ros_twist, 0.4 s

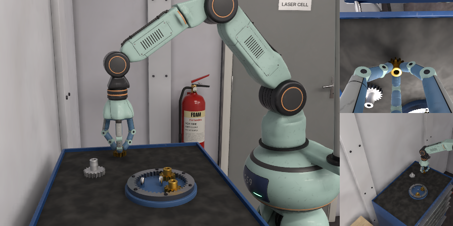R 528 -46 42, -1 0 -100, -76 65 0, 16, tips 0 -16 146, 14 8 147, -14 8 146. Base. Camera 709 926 364, -33 -92 -22, -94 33 0

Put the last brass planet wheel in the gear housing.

twist: {linear: {x: -0.004, y: 0.175, z: 0.078}, angular: {x: 0.00, y: 0.00, z: 0.16}}
gripper: {position: 0.002}
thumb: {thumb_x: 0.000, thumb_y: 0.005, thumb_z: -0.002}
index: {index_x: -0.007, index_y: -0.004, index_z: -0.003}
middle: {middle_x: 0.007, middle_y: -0.005, middle_z: -0.004}
cmd_vel: {linear: {x: 0.000, y: 0.000}, angular: {z: 0.000}}
